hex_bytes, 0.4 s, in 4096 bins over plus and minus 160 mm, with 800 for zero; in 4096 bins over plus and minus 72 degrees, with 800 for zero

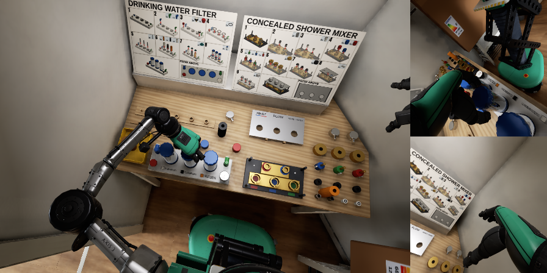R 482 559 267, 6 98 20, 25 -21 95, 96, tips 15 -12 123, 21 106 124, 4 106 125, -13 107 122, -28 104 102. L -72 848 221, 0 100 1, -84 -1 55, 67, tips 15 -6 124, 23 -87 125, 6 -88 125, -10 -41 65, -21 -39 59. Base. Camera 1023, -1 95 32, 100 1 0

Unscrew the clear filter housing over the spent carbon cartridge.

8008008008008008000008008008008008008008008008008008008008008008008097F77F78067FBDA64E6800800800800800800800800800800800800800800800800800800
